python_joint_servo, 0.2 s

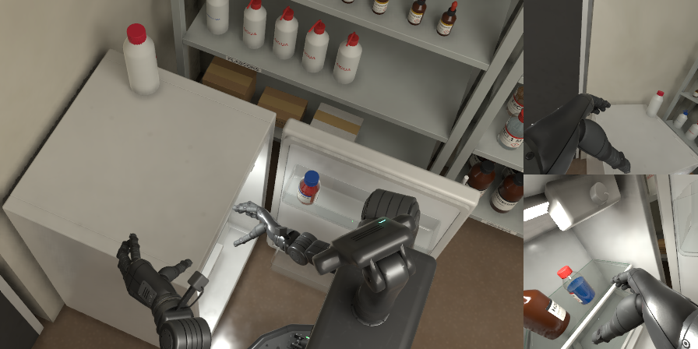R joints -14 2 11 71 13 13 66, 385 -315 600, 81 37 -46, 42 -91 0, 96, tips 15 -8 124, 21 102 125, 4 102 125, -12 103 122, -28 99 105. L joints 55 27 -27 137 47 -89 85, 409 32 1170, 17 -76 -62, -98 -7 -19, 96, tips 15 12 123, 21 -106 124, 4 -106 125, -13 -107 122, -28 -104 102. Torso joints 303. Camera 89 436 2445, 14 -45 -88, -92 -39 5
right.servo_j([-0.250, 0.035, 0.195, 1.243, 0.232, 0.223, 1.156])
right.gripper.move(0.096)
right.move_thumb(0.015, -0.008, 0.124)
right.move_index(0.021, 0.102, 0.125)
right.move_middle(0.004, 0.102, 0.125)
right.move_ring(-0.012, 0.103, 0.122)
right.move_little(-0.028, 0.099, 0.105)
left.servo_j([0.958, 0.475, -0.463, 2.387, 0.812, -1.559, 1.490])
left.gripper.move(0.096)
left.move_thumb(0.015, 0.012, 0.123)
left.move_index(0.021, -0.106, 0.124)
left.move_middle(0.004, -0.106, 0.125)
left.move_ring(-0.013, -0.107, 0.122)
left.move_little(-0.028, -0.104, 0.102)
torso.move(0.303)

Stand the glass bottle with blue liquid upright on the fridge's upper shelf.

right.servo_j([-0.284, 0.035, 0.189, 1.265, 0.238, 0.239, 1.160])
right.gripper.move(0.095)
right.move_index(0.021, 0.102, 0.126)
right.move_middle(0.004, 0.103, 0.125)
right.move_ring(-0.013, 0.103, 0.121)
right.move_little(-0.028, 0.102, 0.103)
